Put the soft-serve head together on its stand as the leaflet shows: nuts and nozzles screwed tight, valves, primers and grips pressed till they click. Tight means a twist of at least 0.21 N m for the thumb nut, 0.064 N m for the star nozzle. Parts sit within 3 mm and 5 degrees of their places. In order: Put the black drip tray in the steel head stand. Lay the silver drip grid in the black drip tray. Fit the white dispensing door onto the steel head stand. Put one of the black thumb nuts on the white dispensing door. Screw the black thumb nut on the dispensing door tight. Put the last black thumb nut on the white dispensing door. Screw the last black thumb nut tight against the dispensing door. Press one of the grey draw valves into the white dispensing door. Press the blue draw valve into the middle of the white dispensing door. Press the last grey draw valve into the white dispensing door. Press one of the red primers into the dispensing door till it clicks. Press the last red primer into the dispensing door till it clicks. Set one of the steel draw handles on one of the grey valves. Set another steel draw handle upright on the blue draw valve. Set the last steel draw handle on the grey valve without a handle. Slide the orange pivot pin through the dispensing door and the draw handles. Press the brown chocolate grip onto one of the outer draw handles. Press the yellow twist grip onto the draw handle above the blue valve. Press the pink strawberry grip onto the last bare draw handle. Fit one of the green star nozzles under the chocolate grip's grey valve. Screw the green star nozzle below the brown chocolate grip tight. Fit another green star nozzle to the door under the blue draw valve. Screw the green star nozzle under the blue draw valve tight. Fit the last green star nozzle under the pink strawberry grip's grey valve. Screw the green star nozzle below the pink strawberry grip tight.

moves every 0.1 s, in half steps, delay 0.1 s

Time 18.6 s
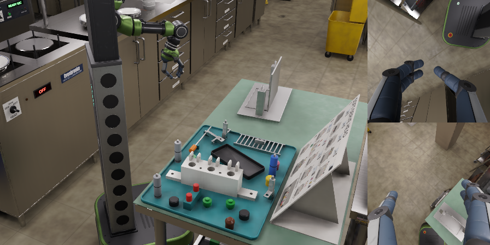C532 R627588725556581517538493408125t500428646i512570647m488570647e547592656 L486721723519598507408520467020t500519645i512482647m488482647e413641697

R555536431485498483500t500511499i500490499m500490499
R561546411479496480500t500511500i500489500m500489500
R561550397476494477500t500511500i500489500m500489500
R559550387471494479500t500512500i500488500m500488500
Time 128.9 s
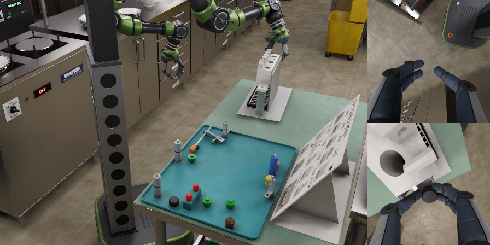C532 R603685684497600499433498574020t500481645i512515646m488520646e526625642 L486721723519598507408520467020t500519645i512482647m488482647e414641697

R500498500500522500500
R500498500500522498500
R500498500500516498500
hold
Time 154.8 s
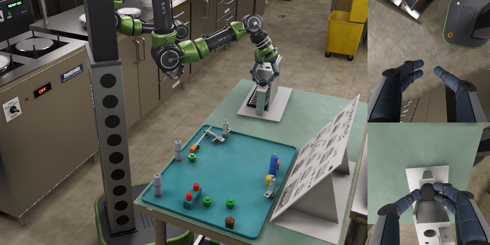C532 R578683623498600501408498539022t500476645i512516646m488516646e482648604 L486721722519598507408520467020t500519645i512482647m488482647e414641697

R500502498500540500500
R500500498500520500500
hold
hold
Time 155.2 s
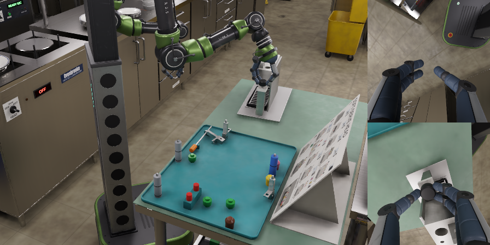C532 R578683623498600501422498562022t500477645i512516646m488516646e486647606 L486721723519598507408520467020t500519645i512482647m488482647e414641697

hold
Rt500507498i500493498m500493498
Rt500502500i500498500m500498500
Rt500499500i500501500m500501500
Rt500497500i500502500m500502500
Rt500496500i500503500m500503500
Rt500494500i500507500m500507500
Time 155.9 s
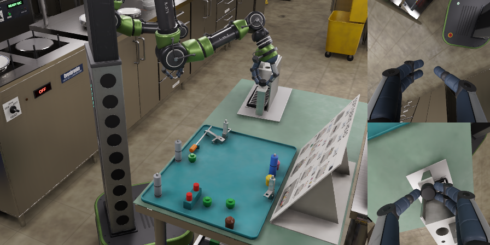C532 R578683623498600501422498563027t500475645i512519647m488518647e486647606 L486721722519598507408520467020t500519645i512482647m488482647e414641697

Rt500487500i500518499m500518499
R498500500t500479500i500525499m500525499
Rt500474501i500528500m500528500
Rt500472500i500527500m500528500
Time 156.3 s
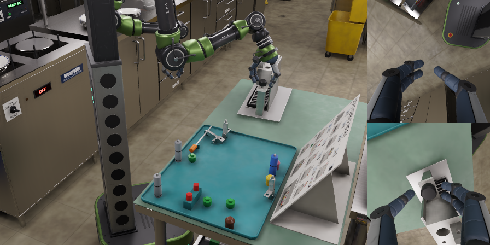C532 R578683623498600501422498563062t500458645i512538647m488537646e486647606 L487721722519598507408520467020t500519645i512482647m488482647e414641697

Rt500476500i500525500m500526500
hold
Rt500494499i500510499
Rt500499500
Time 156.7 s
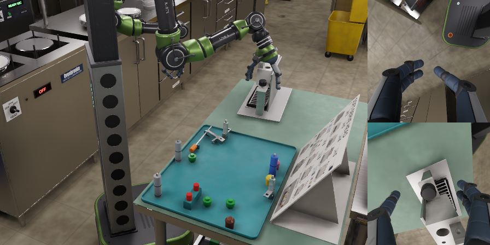C532 R578683623498600501422498563118t500431646i512565647m488566647e486647606 L486721722519598507408520467020t500519645i512482647m488482647e414641697

R496498499
R492498501502496502500m500501500
R488498500501492504500
R486496501503488507500
R481494503505484507500
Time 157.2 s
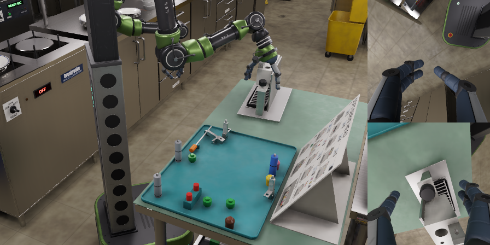C532 R577683623497600501421497561120t500431646i512568647m488568647e486647606 L486721722519598507408520467020t500519645i512482647m488482647e414641697

R479494504506482509500
R475494504506480509500
R473494503508478512500
R471492505508476512500
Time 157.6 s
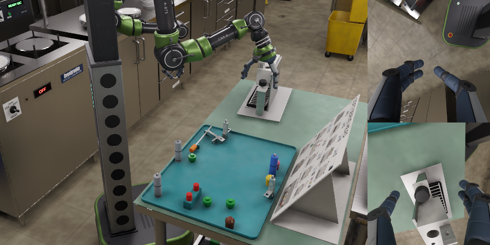C532 R574682624491600503416491553120t500431646i512568647m488568647e485648605 L486721722519598507408520467020t500519645i512482647m488482647e414641697

R471492505508474514500
R469492503508478512500
R460494495505484507500
R453496492
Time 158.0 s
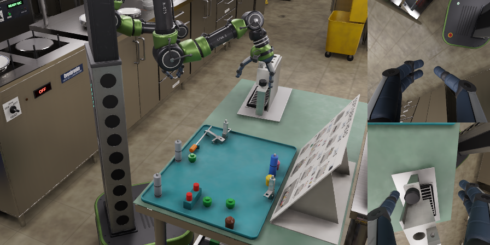C532 R569681624484598506410482540120t500431646i512568647m488568647e483648604 L486721722519598507408520467020t500519645i512482647m488482647e414641697

R448500495
R452498506
R460498521
R469498535t500504501
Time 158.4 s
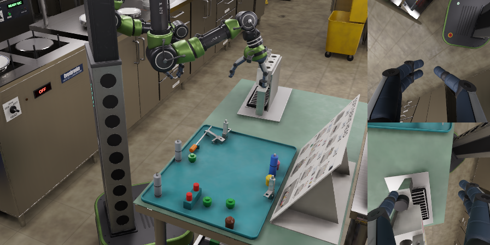C532 R562681623482598506409481536123t500428645i512568647m488568647e476648602 L487721722519598507408520467020t500519645i512482647m488482647e414641698

R486500544
R503500549502498500500t500504501
R522500547
R536502535
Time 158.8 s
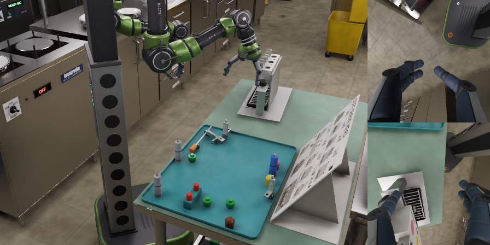C532 R557681628482598506410481538116t500435646i512568647m488568647e475648602 L486721722519598507408520468020t500519645i512482647m488482647e414641697

R545500518t500495499
R547500498t500492498
R540500479t500490497
R531500463t500488496
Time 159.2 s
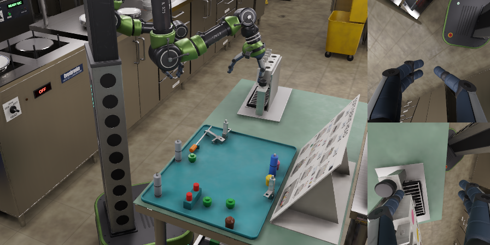C532 R563681634481598507409480536111t500439648i512568647m488568647e481648604 L486721723519598506408520467020t500519645i512482647m488482647e414641698

R515500452t500488496
R495498446t500491497
R478498455
R467498470t500501500
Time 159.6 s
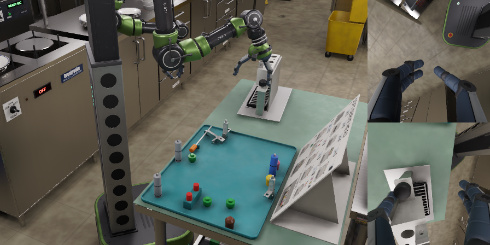C532 R567681627481598507409480535125t500426644i512568647m488568647e482648604 L487721723518598506407520467020t500519645i512482647m488482647e414641697

R461498489t500505502
R460498505
R464500520t500505502
R470500533t500506502
